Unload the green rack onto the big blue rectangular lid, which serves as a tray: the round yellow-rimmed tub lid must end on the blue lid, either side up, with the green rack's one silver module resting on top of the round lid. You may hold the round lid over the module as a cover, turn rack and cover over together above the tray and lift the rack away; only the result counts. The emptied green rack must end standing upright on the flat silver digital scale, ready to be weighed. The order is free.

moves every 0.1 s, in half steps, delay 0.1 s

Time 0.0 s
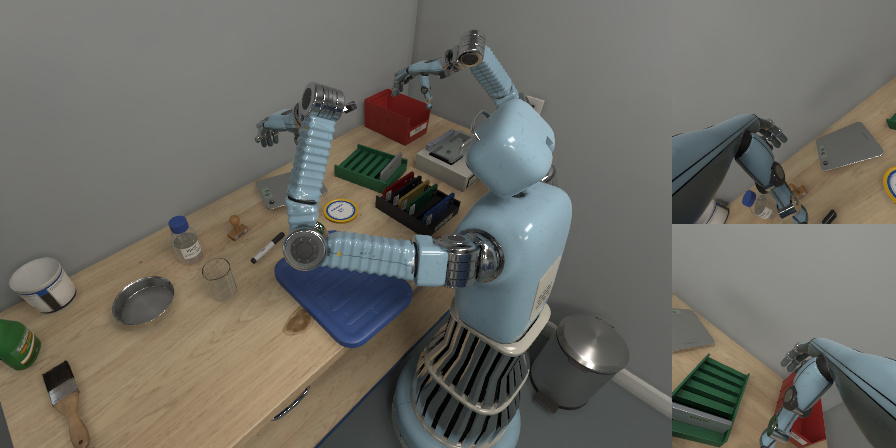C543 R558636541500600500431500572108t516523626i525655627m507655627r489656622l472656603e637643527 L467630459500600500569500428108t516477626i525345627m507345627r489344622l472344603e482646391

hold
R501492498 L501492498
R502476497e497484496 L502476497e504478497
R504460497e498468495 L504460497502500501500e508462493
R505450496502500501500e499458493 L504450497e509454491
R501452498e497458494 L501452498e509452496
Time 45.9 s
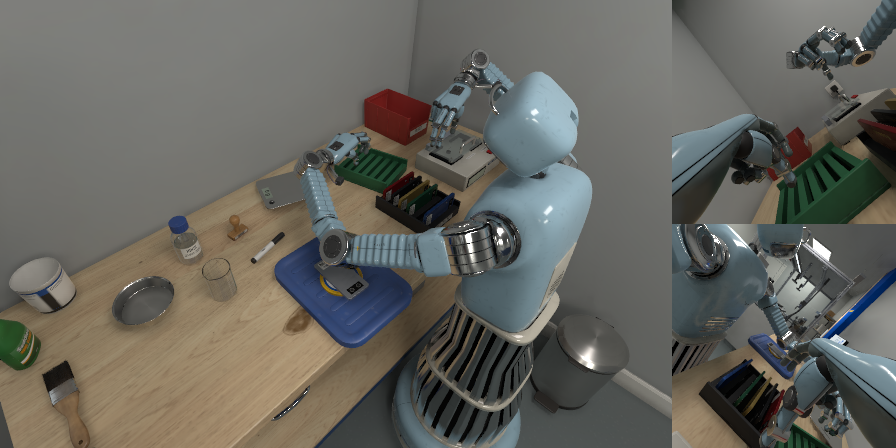C543 R581654513491599489442486420108t516523627i526656627m507655627r491563571l479560563e656654519 L516677522531587539445550433031t516434626i525387627m507387627r491437572l480439563e501675414

hold
Le488488493
Le477474487
Le477466485
L500498500501500498500e477466487
Le481468489
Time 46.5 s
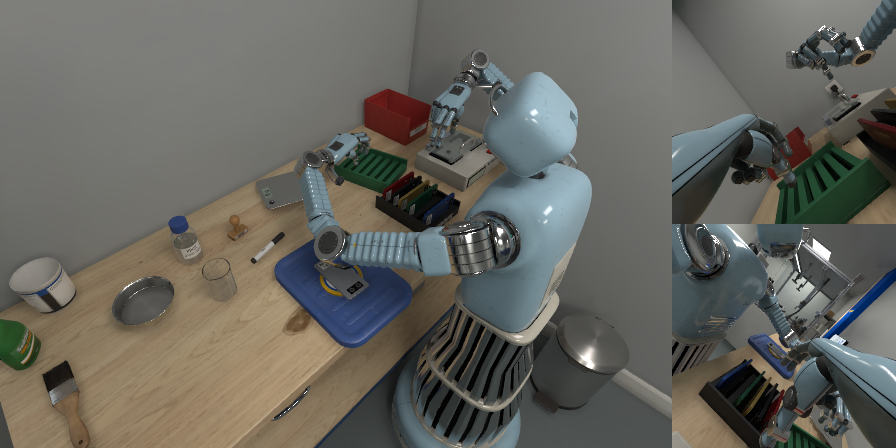C543 R581654513491599489442486420108t516523627i526656627m507655627r491563571l479560563e656654519 L516677522531587539445550433031t516434626i525387627m507387627r491437572l480439563e496668411

L498500499
hold
hold
hold
L501512498
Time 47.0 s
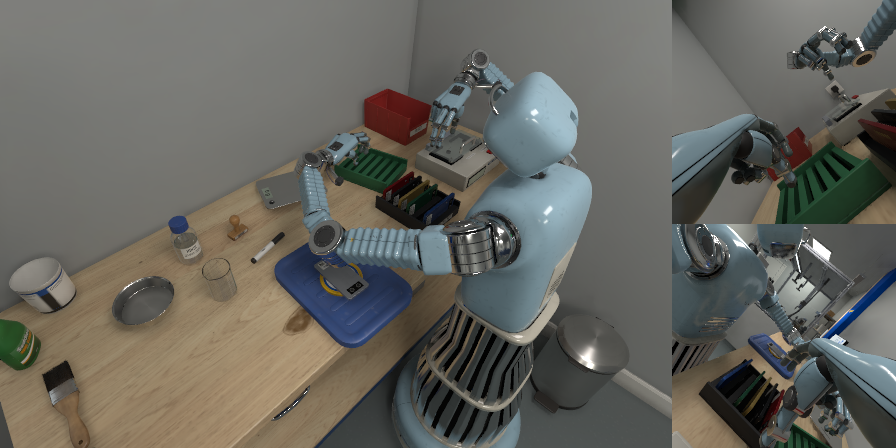C543 R581654513491599489442486420108t516523627i526656627m507655627r491563571l479560563e656654519 L516677522531586539446550433031t516434626i525387627m507387627r491437572l480439563e495666410

L502526497
L504544497e505516496
L504558497499500502500e508520498
L502558497
L502550497
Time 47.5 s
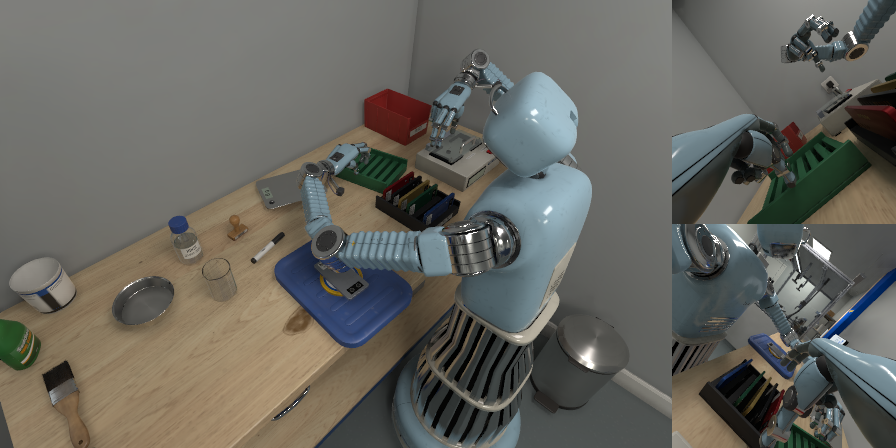C543 R581654513491599489442486420108t516523627i526656627m507655627r491563571l479560563e656654519 L516690522531587539445550433031t516434626i525387627m507387627r491437572l480439563e497672410

L501540498
L501528498498500499500
L499514497
hold
hold
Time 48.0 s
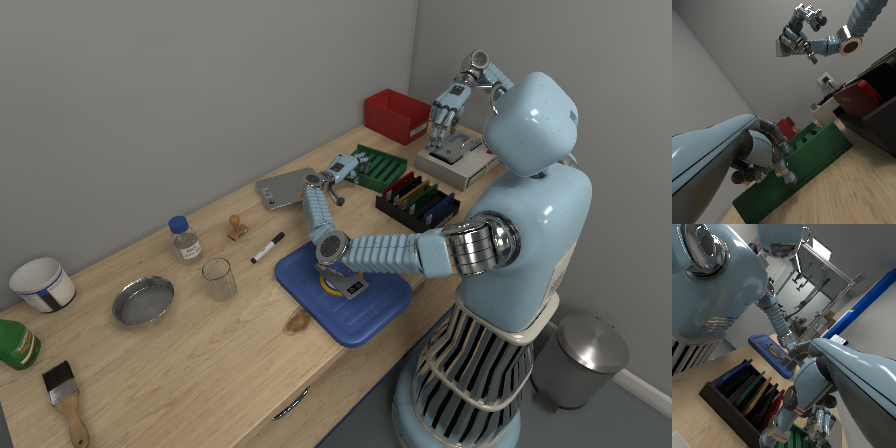C543 R581654513491599489442486420108t516523627i526656627m507655627r491563571l479560563e656654519 L516697521531587538446550432031t516434626i525387627m507387627r491437572l480439563e499675410

hold
Lt500497501i500505500m500505500
L500500500t500495500
Lt500495500i500505500m500505500
Lt500494499i500505500m500505500
Li500505500m500505500
Li500505500m500505500
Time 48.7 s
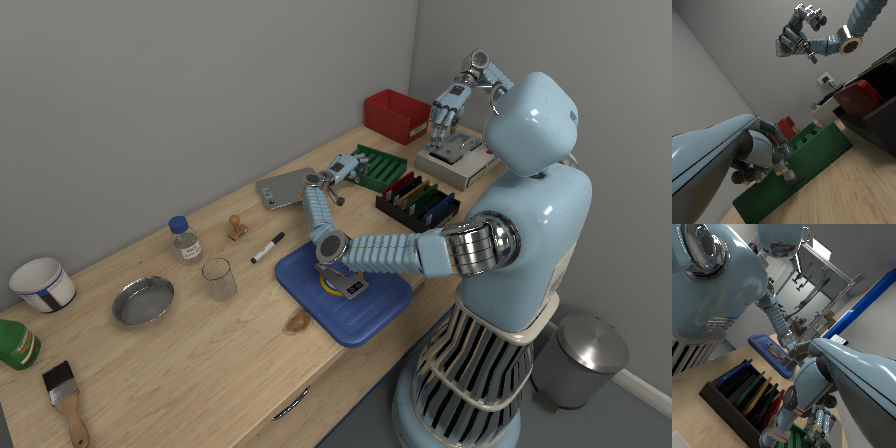C543 R581654513491599489442486420108t516523627i526656627m507655627r491563571l479560563e656654519 L516697521531587538446549432017t516428626i526394627m507394627r491437572l480439563e499675410

Li500505500m500505500
Li500505500m500505500
Lt500502501i500505500m500505500
Lt500506502i500499500m500505500
Lt500504502i500501500m500499500
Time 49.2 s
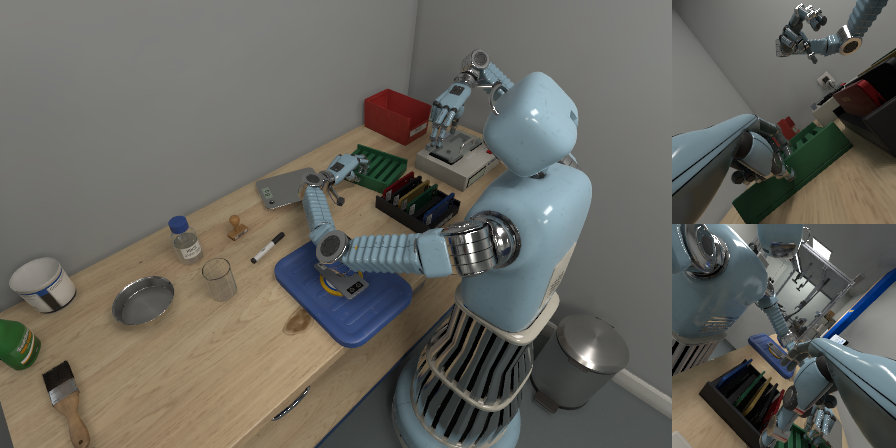C543 R581654513491599489442486420108t516523627i526656627m507655627r491563571l479560563e656654519 L516697521531587538446550432009t516426627i526400628m507401627r491437572l480439563e499675410

Lt501490496i499505499m500503499r500500498l501500498
Lt501480492i498510497m499507497r500501496l501500496
Lt502476488i497513495m499512495
Lt502481491r500500496l501500496
Lt502481492i498513495m500512495r500500496l501500497
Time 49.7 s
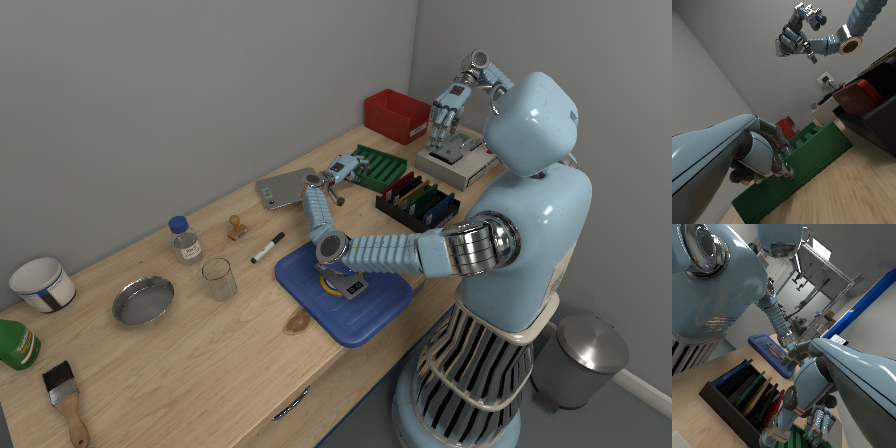C543 R581654513491599489442486420108t516523627i526656627m507655627r491563571l479560563e656654519 L516697521531587538446549432003t516422625i525401627m506403626r491438569l480439559e499675410

Lt502482493i498513496r500500496l501500497
L501494498r499500496l500500497
L501492498r499500496l500500497
hold
Lr500500497l500500497
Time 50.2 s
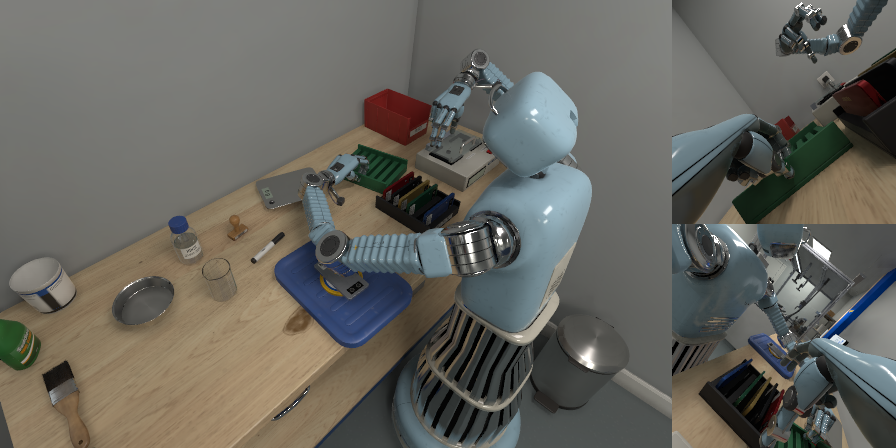C543 R581654513491599489442486420108t516523627i526656627m507655627r491563571l479560563e656654519 L516696521531587538446549432003t516422626i525402627m508403627r491439563l479439554e499675410

hold
Lr500499498l500499497
L501490498
L501474498
L500456500r499498499
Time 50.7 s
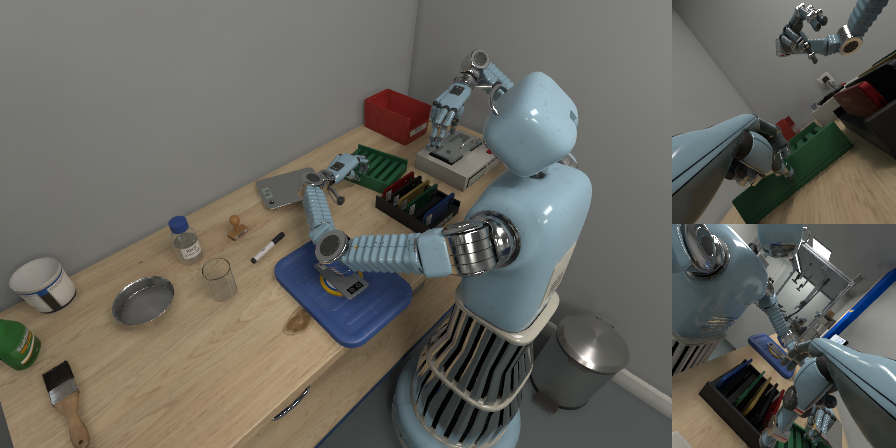C543 R581654513491599489442486420108t516523627i526656627m507655627r491563571l479560563e656654519 L516695521531587538446549432004t516422626i525401627m508403627r491438560l478438551e498674410

L497436496503500499500
L493426492503496499500e478468483
L481424485504488497500m497514493r499498499e471466466
L469436478504480497500
L459454470503472499500
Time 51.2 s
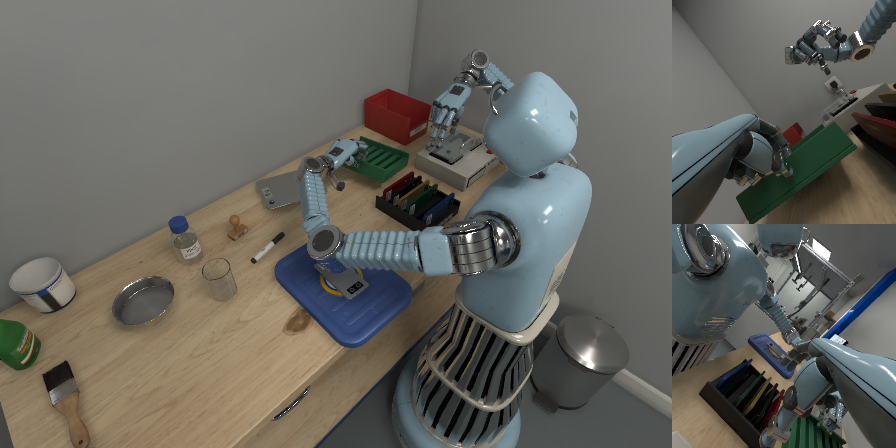C543 R581654513491599489442486420108t516523627i526656627m507655627r491563571l479560563e656654519 L513678519528587540450549429004t516422626i525401628m507402628r490436558l478438551e492665403

L457470467503468499500
L455478466504468497500
L455484470502470497500
L454488472501470498500
L456490473502468501500
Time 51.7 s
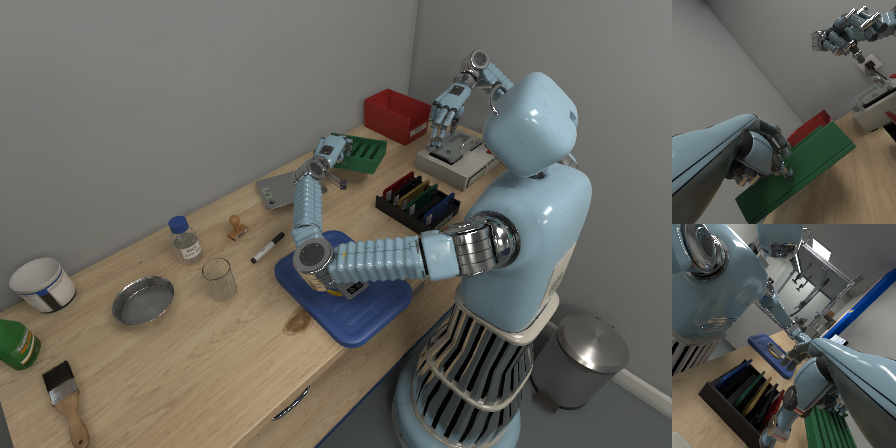C543 R581654513491599489442486420108t516523627i526656627m507655627r491563571l479560563e656654519 L500672511515587547474549417004t516422626i525401628m506402628r490436558l478438551e486657385

L457494474502468501500e486418455
L470496481503474499500e490392474
L479498488503482499500e498384499
L477496487503484499500e504392509
L478494486503486499500e507416508
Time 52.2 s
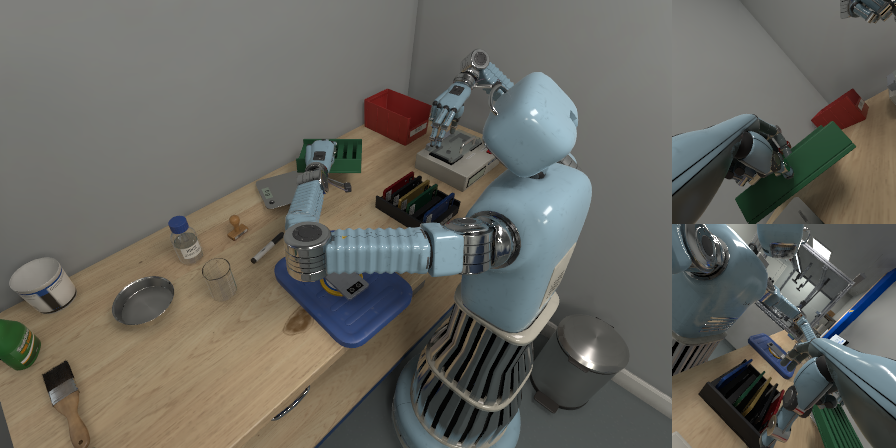C543 R581654513491599489442486420108t516523627i526656627m507655627r491563571l479560563e656654519 L490672507503587549494549413004t516422626i525401628m506402628r490436558l478438551e485629380

Re503498499 L470494483502482501500e509436508
L466502483502476501500t503483493m500515492e511444513
L458506486502470501500e511452513
L456504485502468501500e510462515
L460504485500472500500e508472514
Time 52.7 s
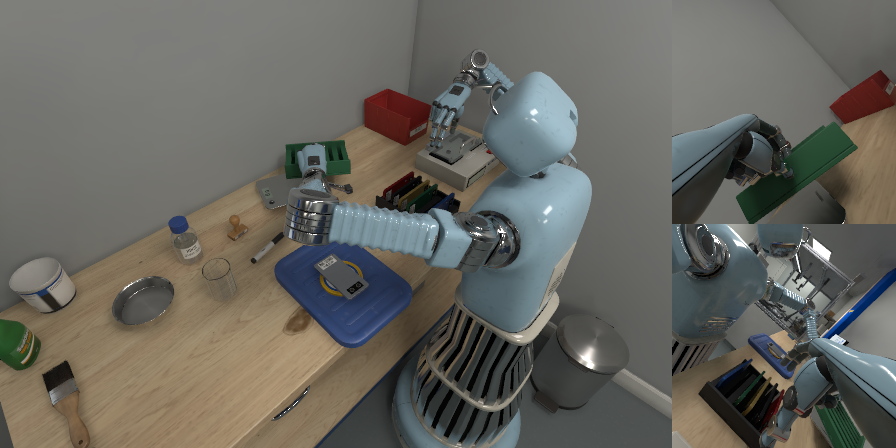C543 R581654513491599489442486420108t516523627i526656627m507655627r491563571l479560563e656654519 L480673502492587550514550415004t516422626i525401628m509402628r490436558l478438551e488615383

L472502489499480502500e504488509
L483500493501486503500
L495498497
Lm496515491
L502496501502500501500
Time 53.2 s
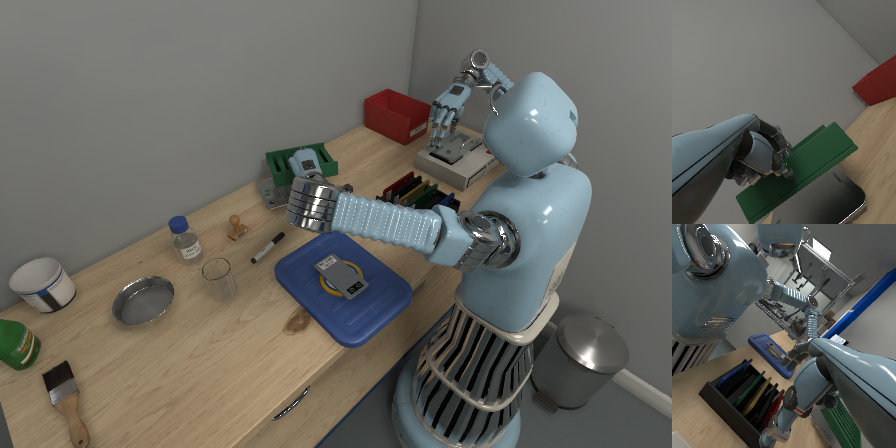C543 R581654513491599489442486420108t516523627i526656627m507655627r491563571l479560563e656654519 L473674500485587547527549417004t516422626i525401628m509402628r490436558l478438551e488612384

hold
hold
hold
hold
L503498499503500502500
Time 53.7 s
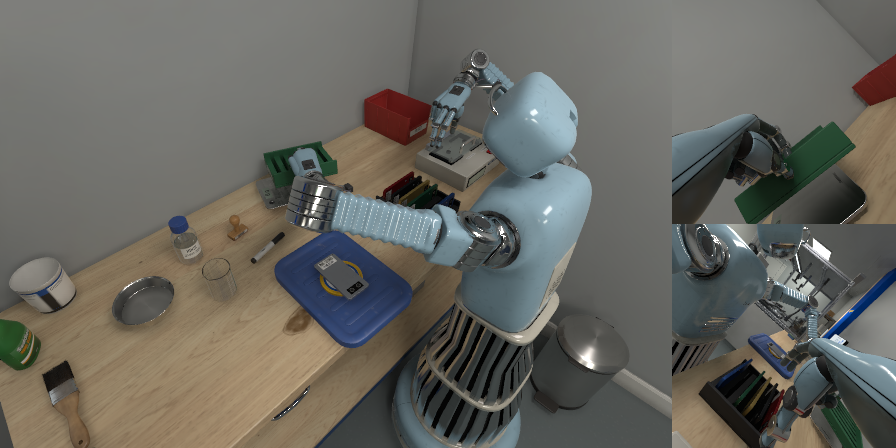C543 R581654513491599489442486420108t516523627i526656627m507655627r491563571l479560563e656654519 L473674500485587547527549417004t516422626i525401628m506402628r490436558l478438551e488612385

hold
hold
L501498498
L502510501502496501500t504484493i498513494
L503524506502494501500
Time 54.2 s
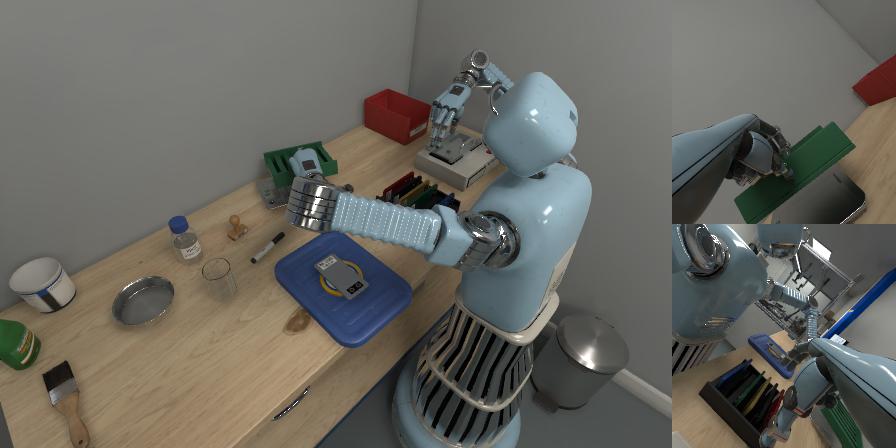C543 R581654513491599489442486420108t516523627i526656627m507655627r491563571l479560563e656654519 L473675500484587547527550418004t516422626i525401628m506402628r490436558l478438551e488613386

L502540508502494501500
L503550506502494501500
L503548499
L503540495
L504530493
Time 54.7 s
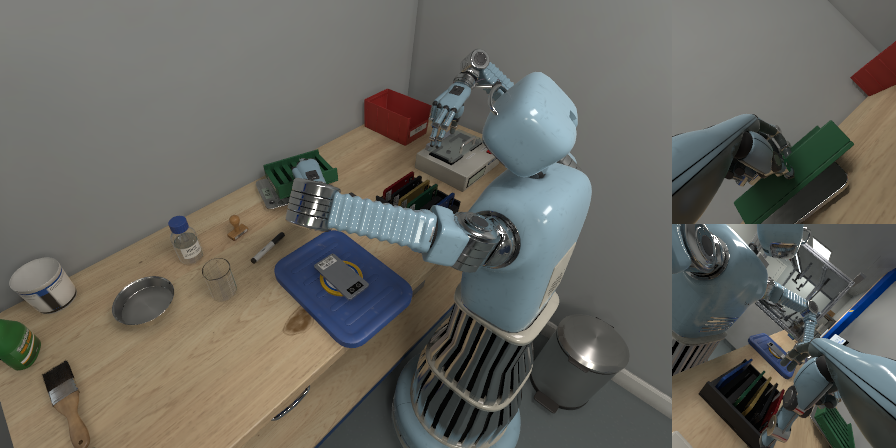C543 R581654513491599489442486420108t516523627i526656627m507655627r491563571l479560563e656654519 L474687502482587546530550419004t517422626i525401628m506403628r490436558l478438551e487621392

L504522493
L502510497
L501502498
hold
hold
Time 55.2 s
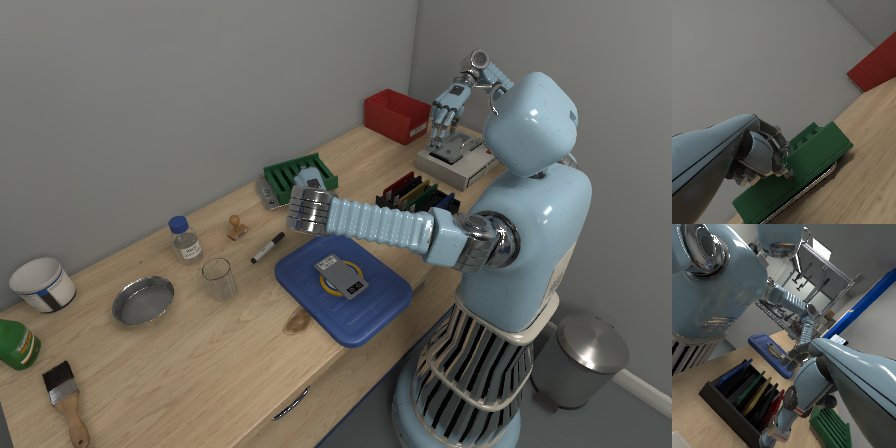C543 R581654513491599489442486420108t516523627i526656627m507655627r491563571l479560563e656654519 L474692501482587547530550419003t517423626i525402627m506404627r490436558l478438551e486623392

hold
hold
hold
hold
L499496497
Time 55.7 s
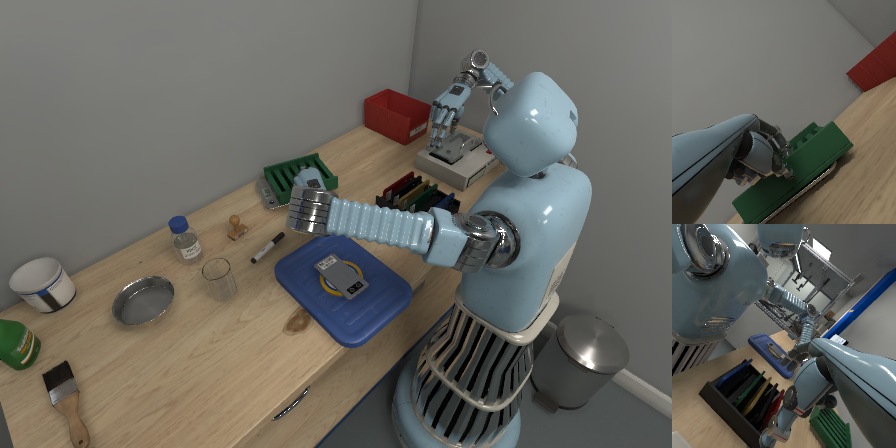C543 R581654513491599489442486420108t516523627i526656627m507655627r491563571l479560563e656654519 L474692501482587546530550419003t517423626i525402627m506404627r490436558l478438551e486623392

hold
Lt502484493
L500498500
L500500500500500500500t501492497i499506498m500507497
Lt501500500i500500501m500500501
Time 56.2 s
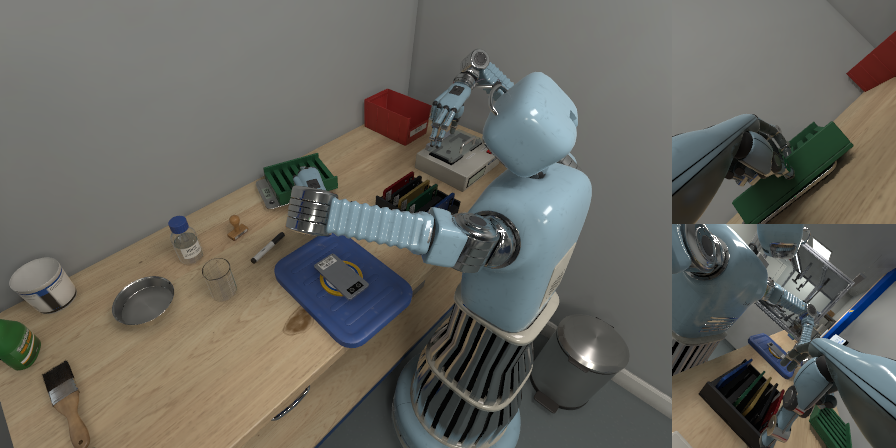C543 R581654513491599489442486420108t516523627i526656627m507655627r491563571l479560563e656654519 L474692501482587546530550419004t516423626i525402627m506404627r490436558l478438551e486623392

Lt500502500i500498500m500498500
Lt500504500i500496500m500496500
Lt500506501i501488499m500487499r500500502l500500502
Lt500511499i500487499m500485499r501503505l502503505
Lt500505500i500492500m500490500r500501508l501501505
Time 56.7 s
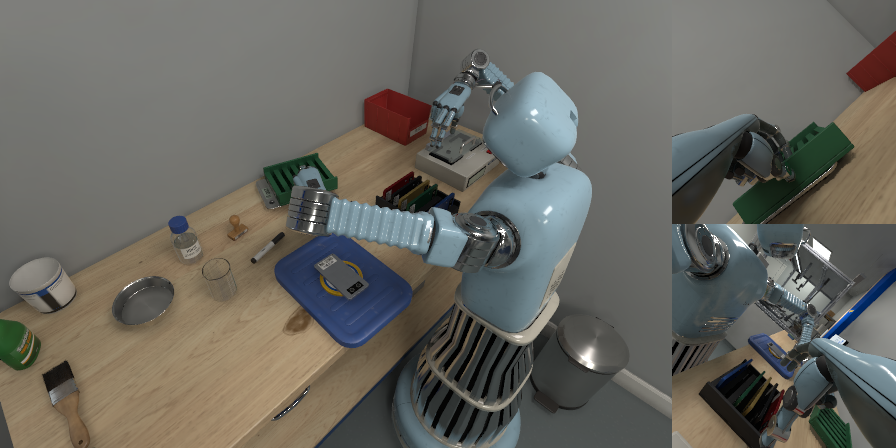C543 R581654513491599489442486420108t516523627i526656627m507655627r491563571l479560563e656654519 L474692501482587546530550419018t516429627i525394627m506395627r490436559l478438552e486623392

Li500498500r500500505l502502505
Lt500498500r500500503l501500506
Lt500498499m501501500r500500503l501500505
Lt500499498l501499503
Lt500500499r500500503l501499502
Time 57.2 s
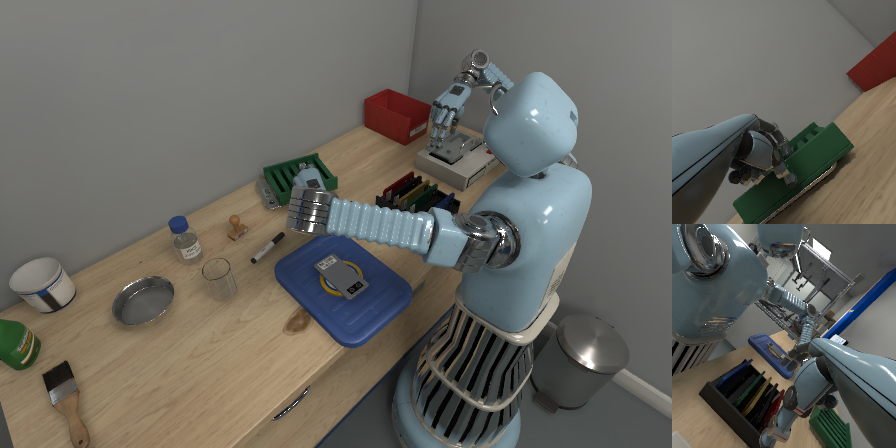C543 R581654513491599489442486420108t516523627i526656627m507655627r491563571l479560563e656654519 L474692501482587546530550419028t516433627i525389627m507388627r491438567l479440561e486623392

Lr500500503
Lr500500503l501500501
Lr500500503
hold
hold
L500482500
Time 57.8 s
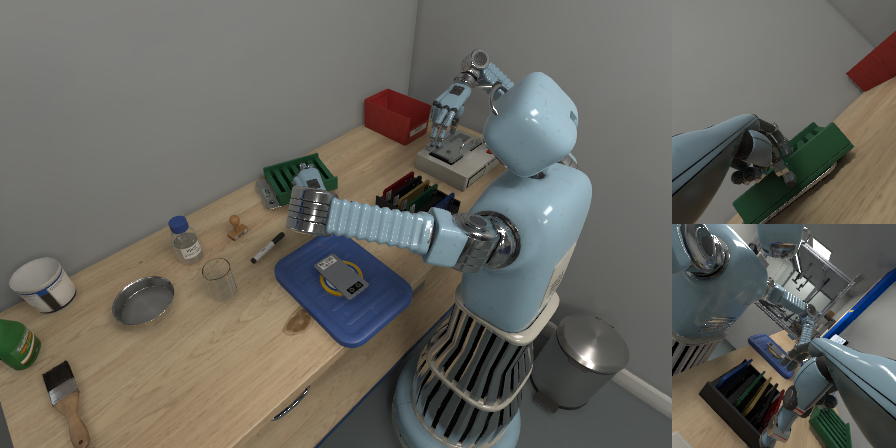C543 R581654513491599489442486420108t516523627i526656627m507655627r491563571l479560563e656654519 L474692501482587546530550419028t516433626i525389627m507389627r491437572l480440563e486623392

L501462498
L508440491
L515424481
L527418465e517432452
L539422451e521438443
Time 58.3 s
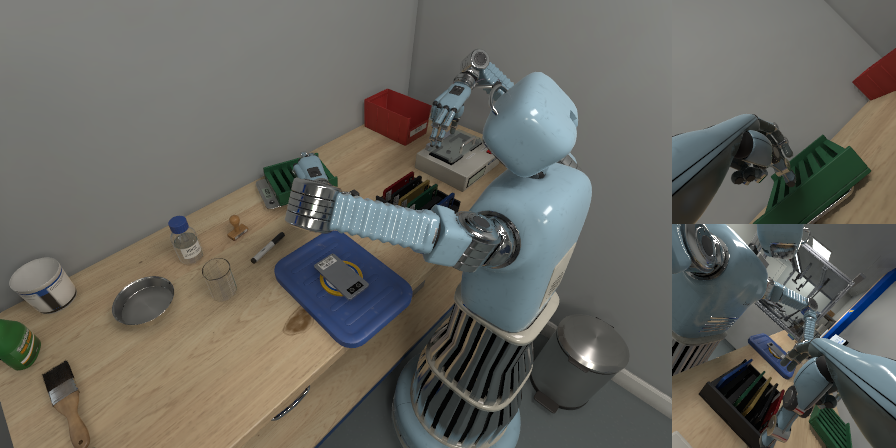C543 R581654513491599489442486420108t516523627i526656627m507655627r491563571l479560563e656654519 L477675497482587547530550419028t516433626i525389627m507389627r491437572l480440563e489611384

L541428447
L536436452
L527452465e523462458
L517470478e521464479
L508486491
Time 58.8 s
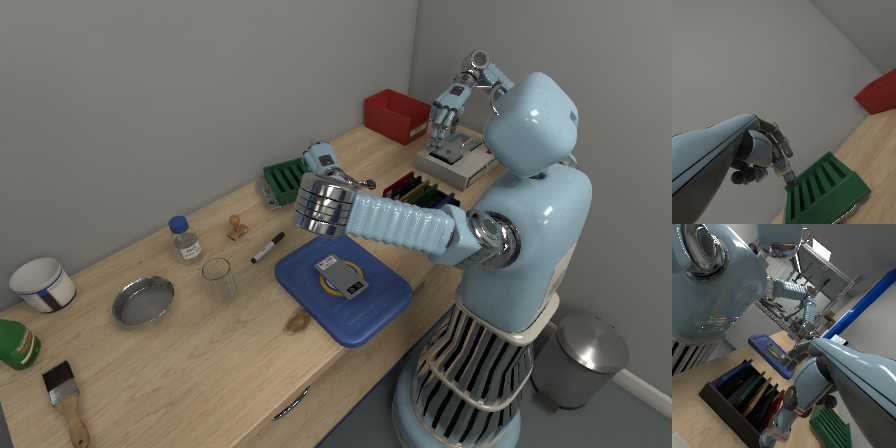C543 R581654513491599489442486420108t516523627i526656627m507655627r491563571l479560563e656654519 L486660485482587547530550419028t516433626i525389627m507389627r491437572l480440563e495599370

L502494497
hold
L500500500
hold
hold
